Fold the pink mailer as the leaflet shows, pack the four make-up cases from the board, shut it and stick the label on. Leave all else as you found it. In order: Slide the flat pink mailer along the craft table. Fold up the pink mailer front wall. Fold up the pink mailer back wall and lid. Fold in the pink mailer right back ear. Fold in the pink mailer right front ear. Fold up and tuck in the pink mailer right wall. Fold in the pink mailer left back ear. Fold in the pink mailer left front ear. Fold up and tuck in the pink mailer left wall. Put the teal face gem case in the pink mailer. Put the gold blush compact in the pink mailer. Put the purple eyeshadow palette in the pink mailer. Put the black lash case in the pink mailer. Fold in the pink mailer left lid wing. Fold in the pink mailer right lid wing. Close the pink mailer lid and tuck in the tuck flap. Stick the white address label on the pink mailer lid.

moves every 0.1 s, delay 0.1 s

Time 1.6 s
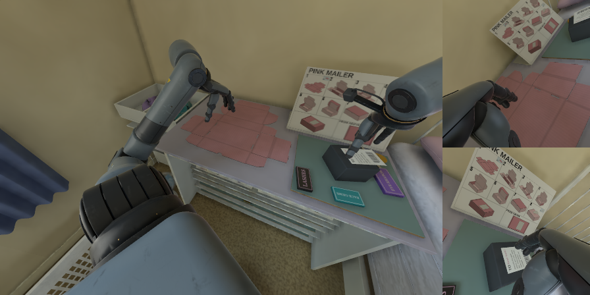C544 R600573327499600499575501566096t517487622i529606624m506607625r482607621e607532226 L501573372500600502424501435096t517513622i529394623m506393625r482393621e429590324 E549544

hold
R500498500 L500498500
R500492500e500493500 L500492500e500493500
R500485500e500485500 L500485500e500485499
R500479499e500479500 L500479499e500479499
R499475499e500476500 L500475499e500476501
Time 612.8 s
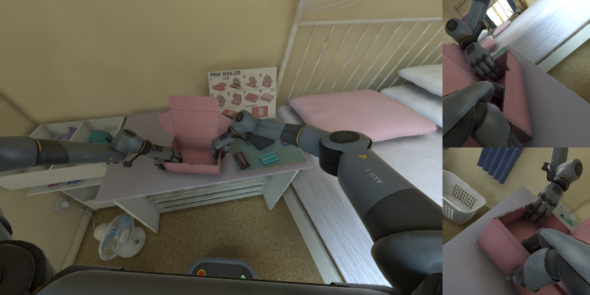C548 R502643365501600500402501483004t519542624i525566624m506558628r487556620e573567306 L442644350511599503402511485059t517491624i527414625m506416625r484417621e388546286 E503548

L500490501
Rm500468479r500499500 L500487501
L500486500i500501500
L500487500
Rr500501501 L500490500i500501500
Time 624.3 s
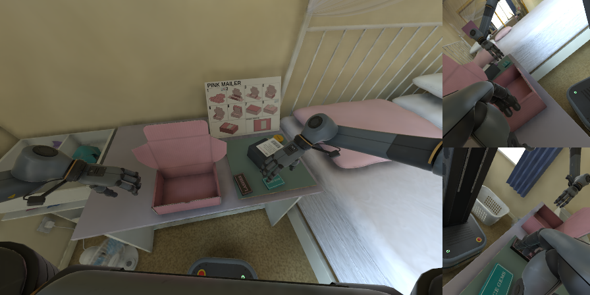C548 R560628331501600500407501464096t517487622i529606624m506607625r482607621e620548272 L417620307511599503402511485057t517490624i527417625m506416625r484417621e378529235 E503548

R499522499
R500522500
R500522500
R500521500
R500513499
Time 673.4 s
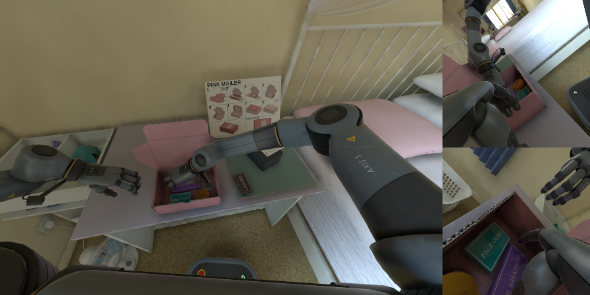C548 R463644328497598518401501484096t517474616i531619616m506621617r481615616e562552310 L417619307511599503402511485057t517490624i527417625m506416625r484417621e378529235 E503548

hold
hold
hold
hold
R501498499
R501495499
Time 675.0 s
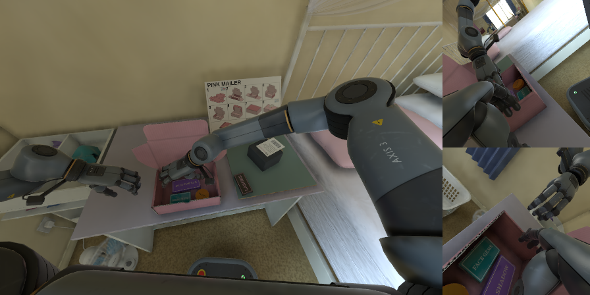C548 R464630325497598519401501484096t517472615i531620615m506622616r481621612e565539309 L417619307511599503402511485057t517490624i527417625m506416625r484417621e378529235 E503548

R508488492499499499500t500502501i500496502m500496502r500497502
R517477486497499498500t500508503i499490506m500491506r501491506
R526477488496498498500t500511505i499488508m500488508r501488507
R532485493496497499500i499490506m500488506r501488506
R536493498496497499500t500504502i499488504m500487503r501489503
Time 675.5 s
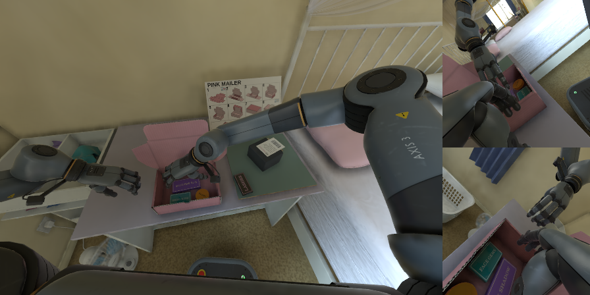C548 R471623321499599515402502482096t517478617i530612620m506614621r481613618e571534307 L417619307511599503402512485057t517490624i527417625m506416625r484417621e378529235 E503548

R539497502496497499500t500501500i499487502m500488501r501490501
R540500504496497499500t500503501i499492501m500489500r501489501
R539500504497497499500t500505503i499493501m500488501r501488500
R539499504497497499500t500510504i499493501m500494501r501494500
R539499505497497499500t500511502m500495500r500495500
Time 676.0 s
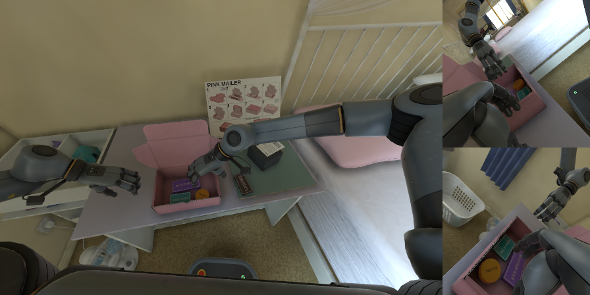C548 R491621321499600509403502476093t517485621i528596625m506594624r483594621e591538300 L417619307511599503402511485057t517490624i527417625m506416625r484417621e378529235 E503548

R539500505496497499500t500510502i500496500
R539501505496497499500t500510500
R537505507497497499500t500502500i500501499m500499500
R536510509498497499500t500507501i500497500m500497500
R536512510498497499500t500502500i500499500m500500501
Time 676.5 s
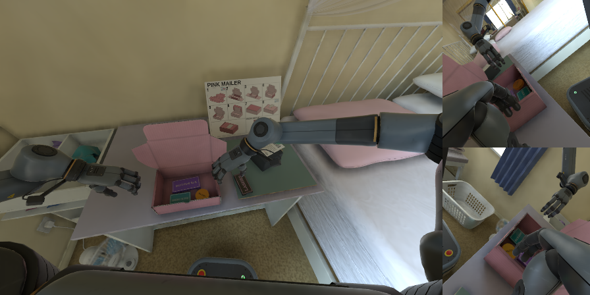C548 R512622324500600504404501471073t517500624i527590625m506589624r484590621e605541291 L417619307511599503402511485057t517490624i527417625m506416625r484417621e378529235 E503548

R534514510498497499500t500503499m500501500
R523523507t500501499i500501500m500501500
R509533503t500502500i500498500m500499500
R501538501t500501500i500501500m500500499
R499537500i500501500m500501500
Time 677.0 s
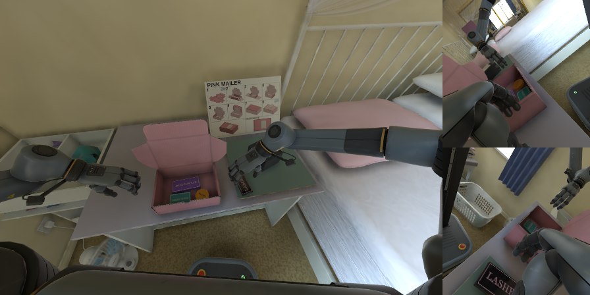C548 R526633327501600501406501467068t517504623i527588625m506589625r484590621e608548288 L417619307511599503402511485057t517490624i527417625m506416625r484417621e378529235 E503548

R500523499m500501500
hold
R500500500
hold
hold
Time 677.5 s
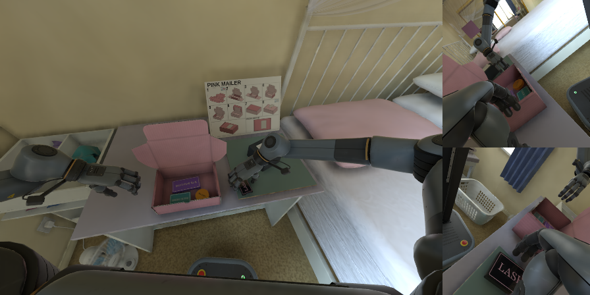C548 R526643327501600501406501467068t517505624i527589625m506590624r484590621e607553289 L417619307511599503402511485057t517490624i527417625m506416625r484417621e378529235 E503548

R501501501
R501502500
R500503500
hold
R500501500
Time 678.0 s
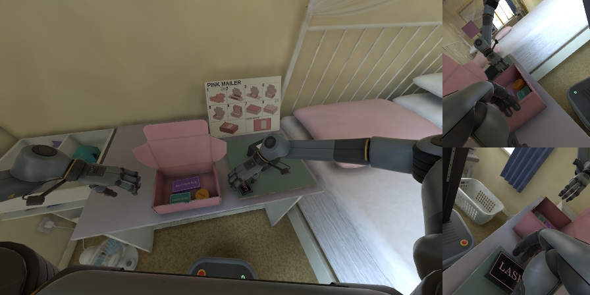C548 R526644327501600501406501467068t517505624i527589625m506590624r484590621e607554289 L417619307511599503402511485057t517490624i527417625m506416625r484417621e378529235 E503548

hold
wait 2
R500502500t500506500i500495500m500494500r500495500
R500503500t500512500i499490500m500489500r501489500
Rt500512500i499489500m500488500r501488500
Rt500512500i499489500m500492500r501488500
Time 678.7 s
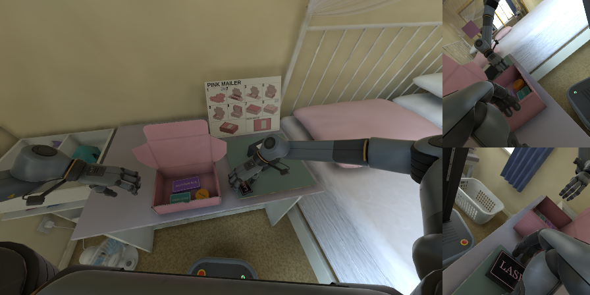C548 R526645328501600501406501467060t517508624i527584625m506584625r484584621e607554289 L417619307511599503402511485057t517490624i527417625m506416625r484417621e378529235 E503548

Rt500511500i500501500m500501500r500495500
Rt500502500i500500499m500499499r500499500
Rt500503499i500497499m500497499
Rt500508499i499492499m500494499r500499500
Rt500509499r500498499
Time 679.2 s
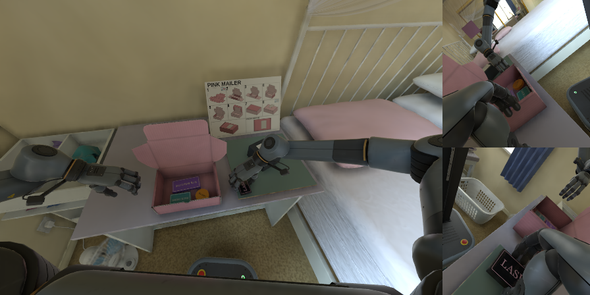C548 R526645327501600501406502467050t517516624i527582624m506583625r485576621e606554289 L417619307511599503402511485057t517490624i527417625m506416625r484417621e378529235 E503548

Rt501512499i499492500m500492499
Rt501513498i499492499m500491499r500498500
Rt501514498i499491499r500498500
R502502500m500491499
Ri499491499
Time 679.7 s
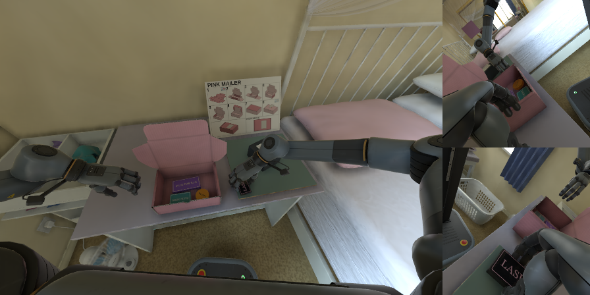C548 R526644327501600501406501467045t517518623i526579625m506581625r485576621e607555289 L417619307511599503402511485057t517490624i527417625m506416625r484417621e378529235 E503548

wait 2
R503498500
R503494500
R501489500
R500486500
R499482499
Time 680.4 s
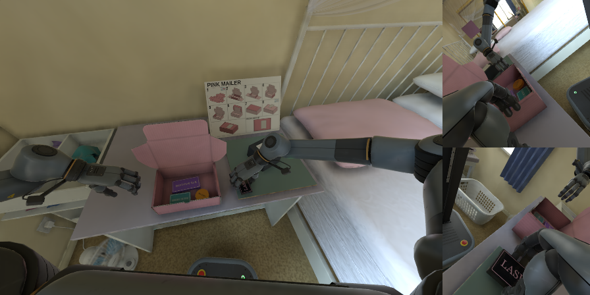C548 R526642327501600501406501467043t517518624i526578625m506577625r485576621e607553289 L417619307511599503402511485057t517490624i527417625m506416625r484417621e378529235 E503548

R500480498
R501487499
R500495500499499500500
hold
R500500500500500500500
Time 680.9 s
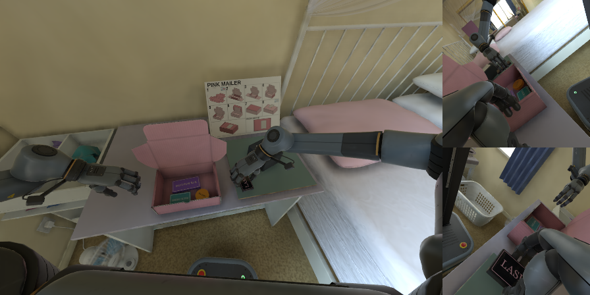C548 R526635327501600501406501466043t517518624i526578625m506577625r485576621e608549288 L417619307511599503402511485057t517490624i527417625m506416625r484417621e378529235 E503548

hold
Rt502514497m500497499r500497500
R500498499
R499486497
R496473495
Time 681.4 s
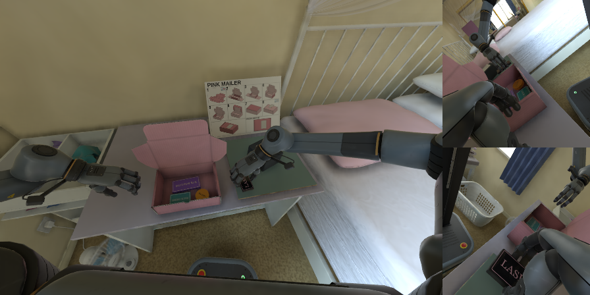C548 R526635327501600501406501466043t517518623i526578625m506577625r485575621e608549288 L417619307511599503402511485057t517490624i527417625m506416625r484417621e378529235 E503548

R490471493500501500500
R483478492499502500500
R475486492499503500500
R469492492499504501500
R466494492500505501500
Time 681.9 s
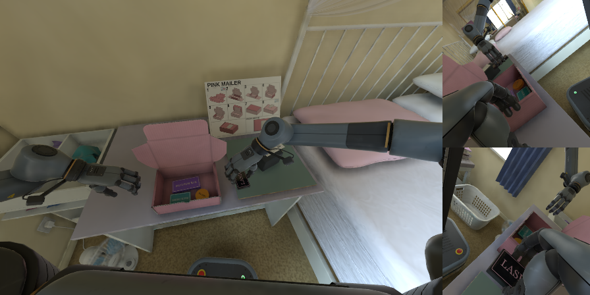C548 R519623323501600500405501469043t517518623i526578625m506577625r485575621e608543288 L417619307511599503402511485057t517490624i527417625m506416625r484417621e378529235 E503548

R466494492500505500500
R465495493500504500500
R464498494500503501500
R464500496500503501500
R465501497
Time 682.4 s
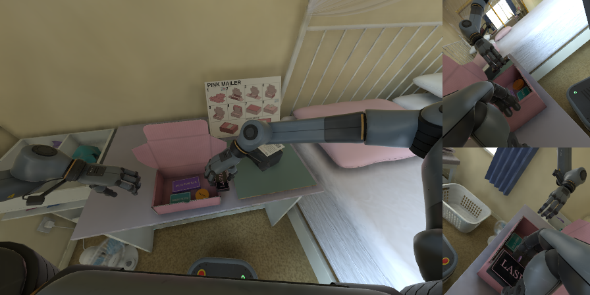C548 R500621319501600500403501477043t517518623i526578625m506577625r485575621e598541296 L417619307511599503402511485057t517490624i527417625m506416625r484417621e378529235 E503548

R464501497501502501500
R464501497501503501500
R465501497501503500500
R465501497501502500500
R465503498501502501500
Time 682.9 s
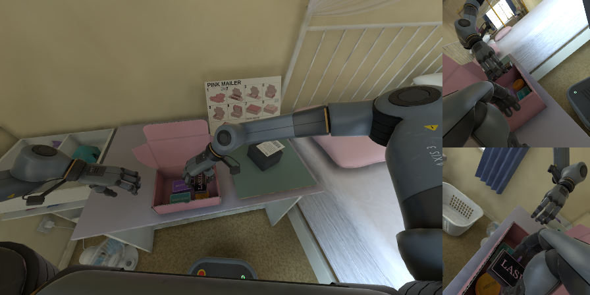C548 R481621318500600500402500481043t517518623i526578625m506577625r485575621e582540305 L417619307511599503402511485057t517490624i527417625m506416625r484417621e378529235 E503548

R466506500
R468509503
R470514505
R480522504
R490529502
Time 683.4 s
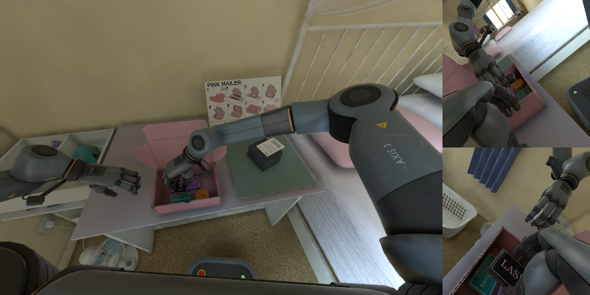C548 R463626319500600501401500483043t517518623i526578625m506577625r485575621e565543309 L417619307511599503402511485057t517490624i527417625m506416625r484417621e378529235 E503548

R497533501
R500533500501500500500
R501521500
hold
R500500499
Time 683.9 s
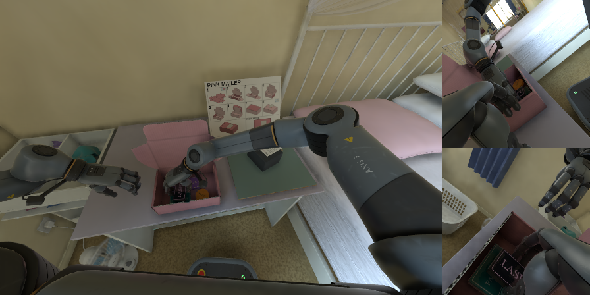C548 R460641319500600501401500483043t517518623i526578625m506577625r485575621e560553310 L417619307511599503402511485057t517490624i527417625m506416625r484417621e378529235 E503548

hold
R500500500
R500501501
R500503500
R500504500
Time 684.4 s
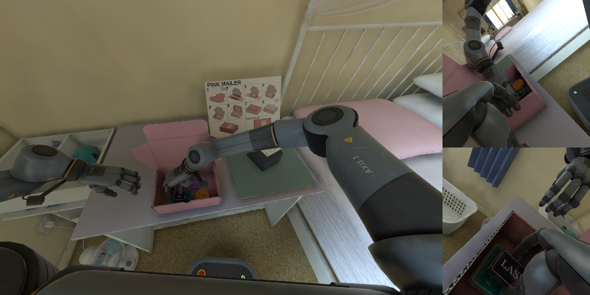C548 R460641320500600501401500483043t517518623i526578625m506577625r485575621e560554310 L417619307511599503402511485057t517490624i527417625m506416625r484417621e378529235 E503548

R500504500
R500503500
R501503500
R501503499
R500500500
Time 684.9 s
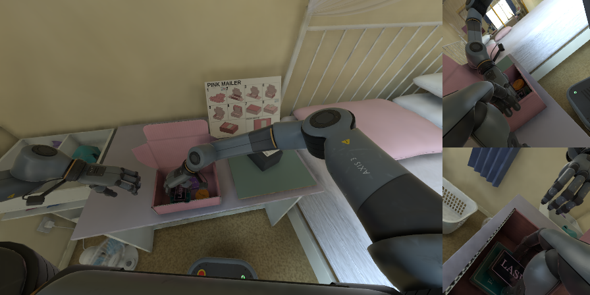C548 R460643320500600501401500483043t517518623i526578625m506577625r485575621e560555310 L417619307511599503402511485057t517490624i527417625m506416625r484417621e378529235 E503548

hold
R500500500
hold
Rt500514498m500497500r500497499
hold
Rt500513498m500498500
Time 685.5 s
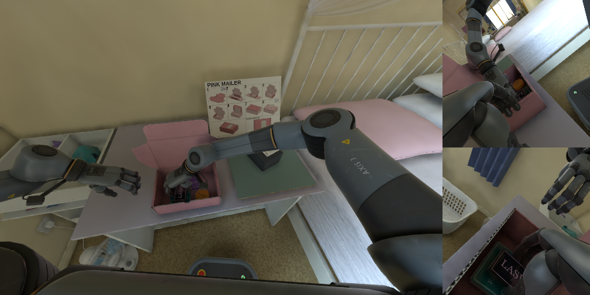C548 R460643320500600501401500483043t517518623i526578625m506577625r485575621e560555310 L417619307511599503402511485057t517490624i527417625m506416625r484417621e378529235 E503548

Rt500506500i500496500m500499500r500499500
Rt501500500i500501500m500501500r500500501
Rt501499500r500501500
Rt501499500i500502500m500502500r500502500
Rt500498500i500502500m500503500r500503500
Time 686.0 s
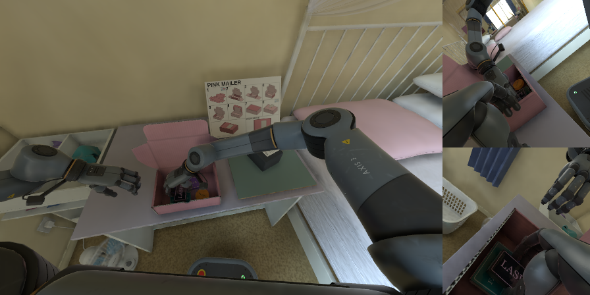C548 R460643320500600501401500483047t517515623i527580625m506578625r485576621e560555310 L417619307511599503402511485057t517490624i527417625m506416625r484417621e378529235 E503548

Rt500497500i500504500m500505500r500504500
Rt500493500i501506500m500509500r499509500
Ri500504500m500508500r499507500
Rm500507500
hold
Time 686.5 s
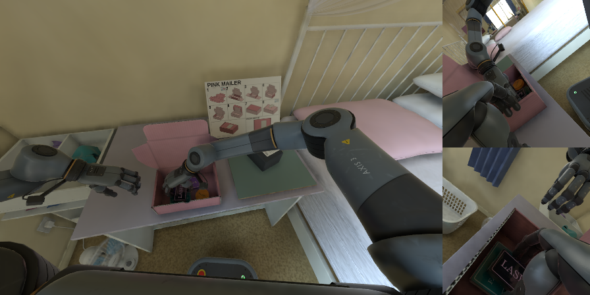C548 R460643320500600501401500483060t517509624i527585625m506587624r484585621e560555310 L417619307511599503402511485057t517490624i527417625m506416625r484417621e378529235 E503548

Rm500501500
Rm500497500
hold
Rm500497500
R501497500
R501494500
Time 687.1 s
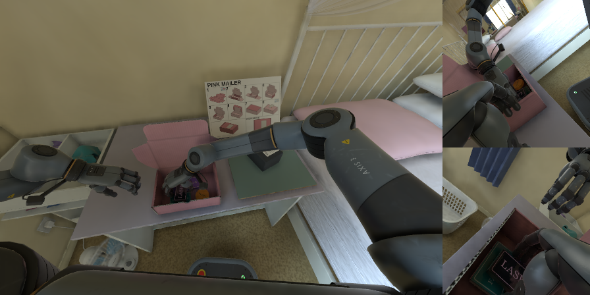C548 R460643319500600501401500483061t517508624i527585625m506586625r484585621e560555310 L417619307511599503402511485057t517490624i527417625m506416625r484417621e378529235 E503548

R501489499
R501483497
R503477495
R506475494
R505481495
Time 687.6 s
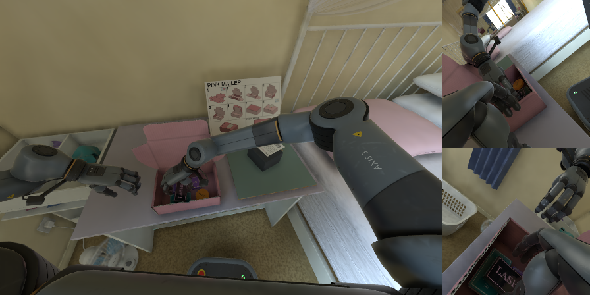C548 R461634318500600502401500483061t517508624i527585625m506586625r484585621e562549310 L417619307511599503402511485057t517490624i527417625m506416625r484417621e378529235 E503548

hold
hold
hold
R503494500t500499500i500501500m500501500r500501500 L498498502497494497500i500501500m500501500r500501500
R506488499501500500500r500502500 L496496504495488495500t500495500i500505500m500505500r500505500
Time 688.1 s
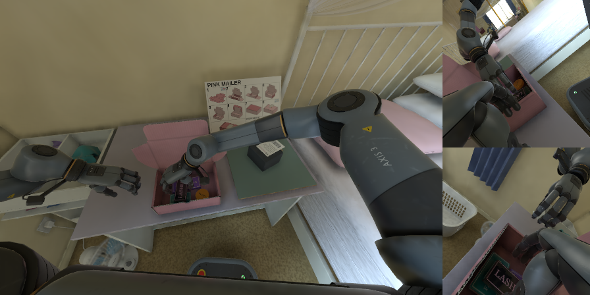C548 R462631317500600501401500483061t517508624i527585625m506586625r484585621e564545310 L417619307512599503402512484057t517490624i527417625m506416625r484417621e378529235 E503548

R507486499i500501500 L495496505494485494500
R508487499501500499500m500501500 L495497506493485494500
R509488500501499499500 L495497506493485494500t500496500i500502500
R510490502 L495496506494485494500t501488498i499507499m500504499
R512494502501500499500 L495496506494485494500t500498500i500502500m500501500
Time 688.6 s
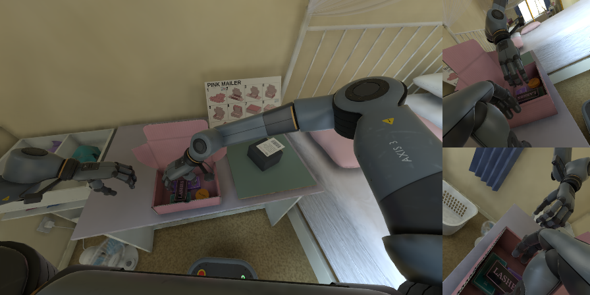C548 R467624317501600504402501483063t517507624i527586625m506587625r484587621e568539309 L415617310523597495412519456046t517484624i526422625m506421625r485421621e378529234 E503548

R514497503 L496496505494485494500t500503500i500498500
R514499503 L495496505494485494500m500498500
R514499504501500499500 L495496505493486494500m500499500
R514499504 L495497505493486494500
R515499504501500498500 L495497506494485495500
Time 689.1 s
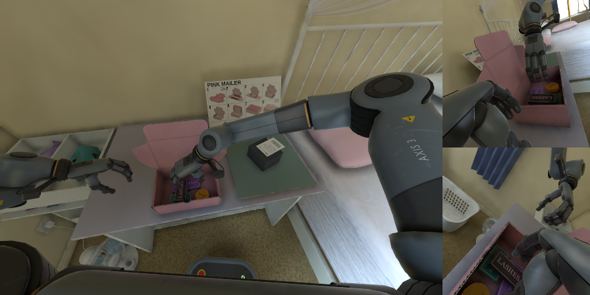C548 R474623319502600505402503483063t517507624i527586625m506587625r484587621e573536307 L413615313536593491430520432046t517485623i526422625m506422625r485421621e378528233 E503548

R515499503 L495497505494485495500
R515499503 L496496505494485494500
R515499503501500499500 L496497505494485494500
R515499504501500498500 L495497505494486494500
R515499504 L495497505493485494500
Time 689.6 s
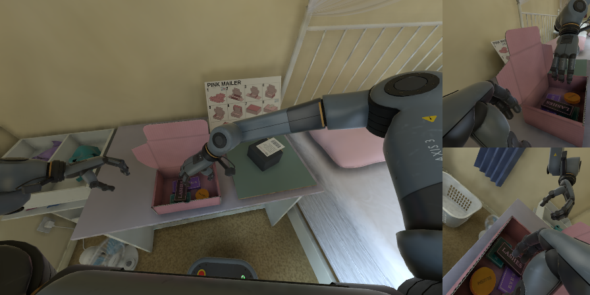C548 R482622321504600507402505483063t517507624i527586625m506587625r484587621e579535305 L411613316548587492454517413047t517485623i526422625m506422625r485421621e379528230 E503548

R515499503500500499500 L495496504493485494500
R515499503501500499500 L496496504494485494500
R515500504 L496496504494485494500
R513502505500500499500 L495497504494486494500
R512506507500500499500 L495497505494486494500
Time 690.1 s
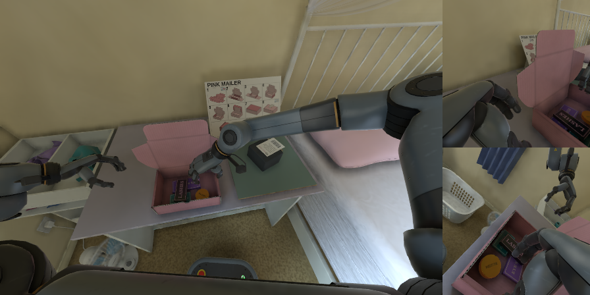C548 R490622323506599508402507483063t517507624i527586625m506587625r484587621e585534303 L408611319560580497482509402047t517485623i526422625m506422625r485421621e380526228 E503548

R510508508 L495496505493485494500
R510508508 L495496505493485495500
R510508507 L496496504494485495500
R509510507 L497496505494486493500
R504512506 L497496510496491490500
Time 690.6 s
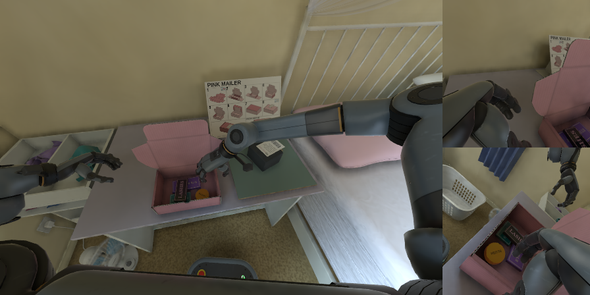C548 R496626327507599508402508483063t517507624i527586625m506587625r484587621e589537301 L406609322568573505510497401047t517485623i526422625m506422625r485421621e381525225 E503548

R500514505 L498496516499497487500
R499515504 L499496520501500485500
R499516503 L500496521502501483500
R499515503 L501495521503502483500
R500515502 L502494522503501484500
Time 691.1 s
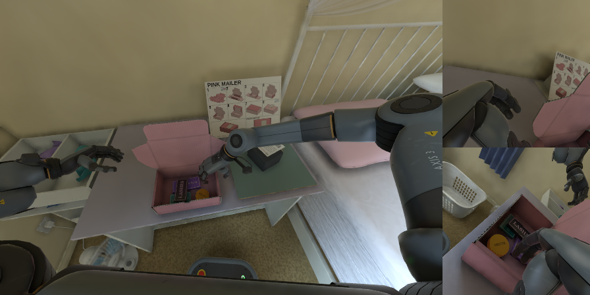C548 R496634329507599508402508483063t517507624i527586625m506587625r484587621e588543302 L406606331585552507512493401047t517485623i526422625m506422625r485421621e378528233 E503548

R500515502 L503497526502501487500
R500515501 L505501530501500490500
R500515501 L506503533501500492500
R500514500 L507503532501499494500
R500509500 L505502520
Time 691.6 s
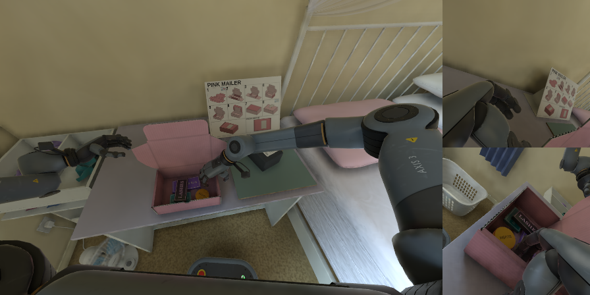C548 R496642330507599508402508483063t517507624i527586625m506587625r484587621e586548303 L408605347594533507509494401047t517485623i526422625m506422625r485421621e377533252 E503548

R500503500
L500498500
hold
L500500500500500500500
R501503500
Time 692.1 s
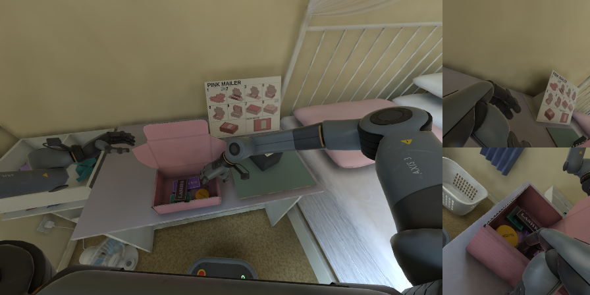C548 R496644330507599508402508483063t517507624i527586625m506587625r484587621e586550304 L409605350594532508510494401047t517485623i526422625m506422625r485421621e377534257 E503548

R501506500
R500507500
R500506500
R501508500
R501509500i500502500
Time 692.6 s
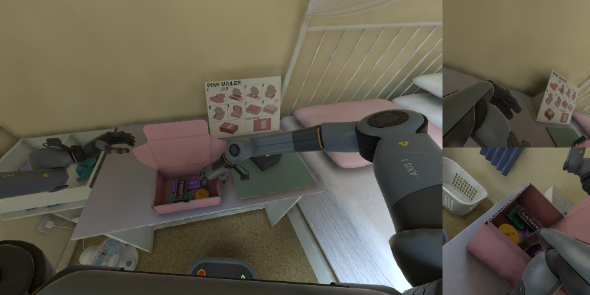C548 R495645330506600508402507483062t517507624i527585624m506587625r484587621e586552304 L409605350594532508510494401047t517485623i526422625m506422625r485421621e377534257 E503548

hold
R502509500i500504501
hold
R502510500i500505501
hold
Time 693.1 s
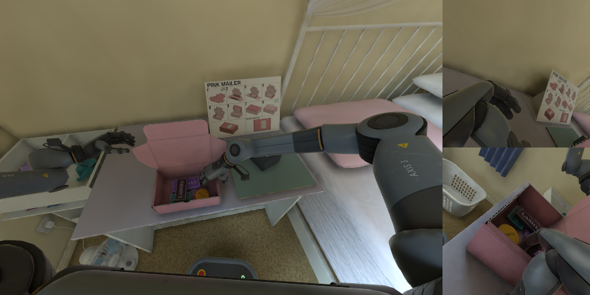C548 R495645330504600508402506483062t517507624i527584625m506587625r484587621e586553304 L409605350594532508510494401047t517485623i526422625m506422625r485421621e377534257 E503548

Ri501506500
Ri501507500
hold
Ri501507500
Ri501508500
hold
Ri501509500
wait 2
Ri501509500 L509500503
Ri501510499 L518500505
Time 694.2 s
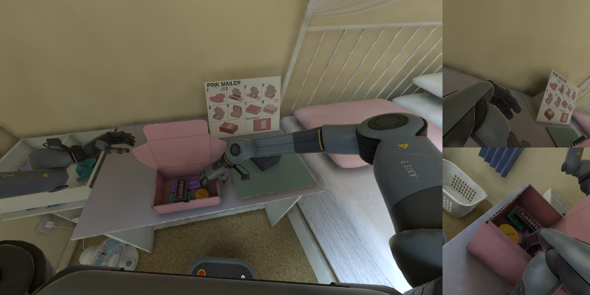C548 R495645331504600507402505483062t517507624i527585625m506587625r484587621e586553304 L409605350594532508510494401047t517485623i526422625m506422625r485421621e377534257 E503548

R501510500 L521501505
L518501502
Ri501510500 L513501498
L508500494
Ri501510500 L504500491
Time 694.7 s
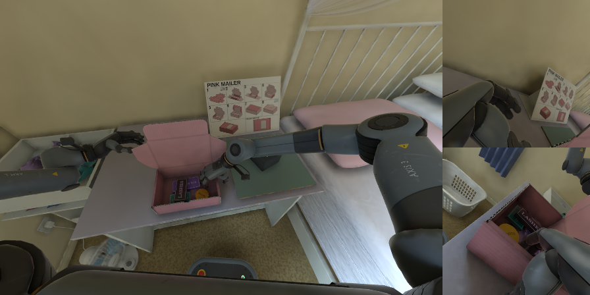C548 R495646331504600507402505483063t517507624i527586624m506587625r484587621e586553304 L419605350594532508510494401047t517485623i526422625m506422625r485421621e377534257 E503548

L502500489
L502500489
Ri501511500 L503500489
L504500490t500501500
L506500490
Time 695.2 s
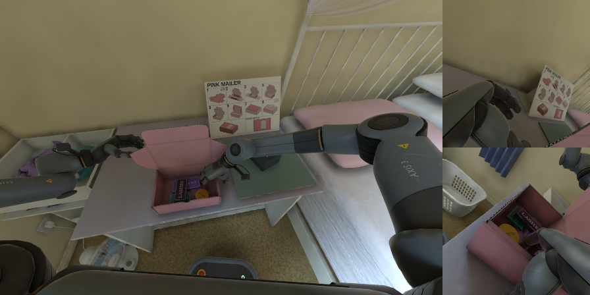C548 R495645331504600507402505483062t517507624i527586625m506587625r484587621e587553304 L421604344594532508510494401046t517484623i526422625m506422625r485421621e376532252 E503548

L508500492
Ri501512499 L509501493
L509501494
Ri501512499 L508501494
Ri501512499 L509501496
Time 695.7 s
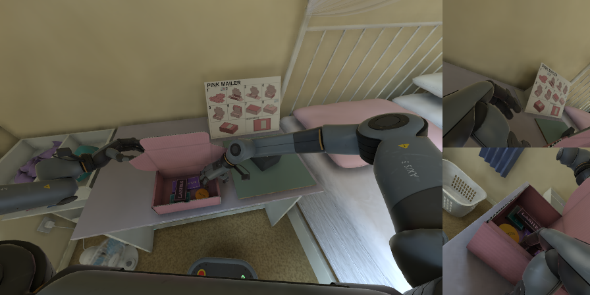C548 R495645331504600507402505483063t517507624i527586625m506587625r484587621e587553303 L425604340594532507510494401046t517484623i526422625m506422625r485421621e376531248 E503548

L509501497
Ri501512499 L509500498
L509501499t500502500
Ri500505500 L508501500
Ri500501500 L507501501
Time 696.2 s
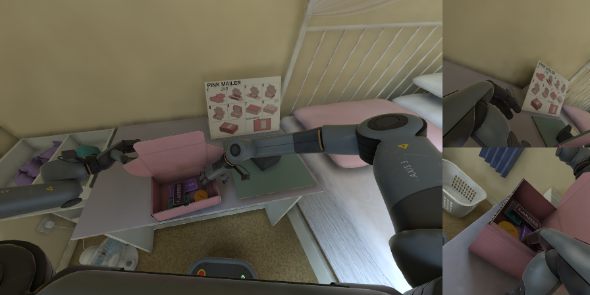C548 R495646330504600507402505483068t517507624i528596624m506587624r484587621e587554303 L430604338594532507510494401047t517485623i526422625m506422625r485421621e376531246 E503548

Ri500498500 Lt500502501
Ri500496500 L501501501
R501510500i499495501
Ri499493501
Ri499492501
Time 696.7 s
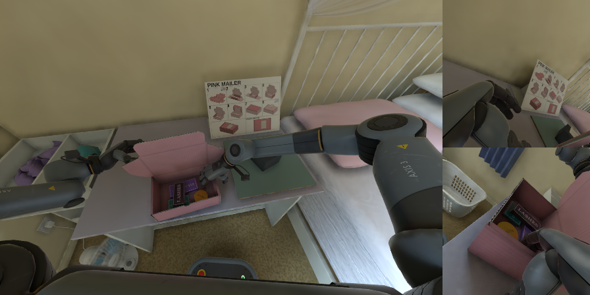C548 R495646330504600507402505483067t517507623i528594624m506587624r484587621e587554304 L432604338594532507510494401048t517486624i526422625m506422625r485421621e376531246 E503548

Ri499491501 Lt500500499
R503510501i499490501
Ri499489501
Ri499488501 L500501502
Ri499487501 L500501503
Ri499486501 L500501503
R505511502i499486501
R505511502i499485501
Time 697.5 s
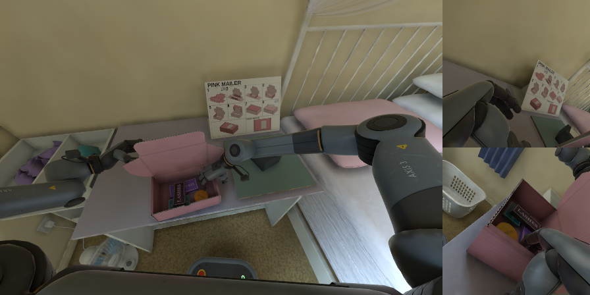C548 R495646330503600507402504483066t517507623i528592624m506587625r484587621e587554304 L432604338594532507510494401047t517485623i526422625m506422625r485421621e377531247 E503548

Ri498484501
Ri498483501 L498501505
Ri498483500 L493501513
Ri498482500 L487501519
L482501523
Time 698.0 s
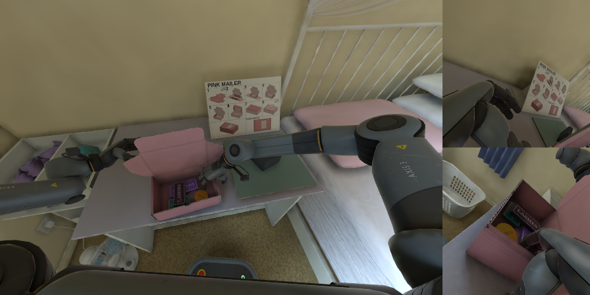C548 R494646330503600507402504483065t517507623i528590625m506587625r484587621e587554304 L430604341595532507510494401047t517485623i526422625m506422625r485421621e377531249 E503548

Ri498481499 L478501523
L475501522
Ri498481499 L476501519
Ri498484499 L480500516t500499500
L485500513
